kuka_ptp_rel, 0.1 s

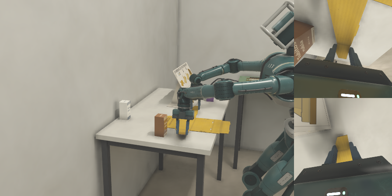R joints 82 39 -97 79 77 -86 134, 533 -277 34, -1 -21 -98, -100 3 0, 39. L joints 87 26 -104 74 83 -83 -41, 543 186 35, 1 21 -98, -100 2 0, 39. Torso joints 366. Base. Camera 301 1682 647, 27 -92 -27, -96 -28 -1

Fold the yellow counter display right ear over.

R: PTP_REL {A1 0.64, A2 -2.72, A3 -1.72, A4 -0.58, A5 -2.29, A6 -3.03, A7 2.04}
R: GRIP(33.8)
L: PTP_REL {A1 0.74, A2 -3.32, A3 -2.16, A4 -1.69, A5 -1.18, A6 -2.84, A7 1.63}
L: GRIP(34.4)
SET_torso({t1 1.6})
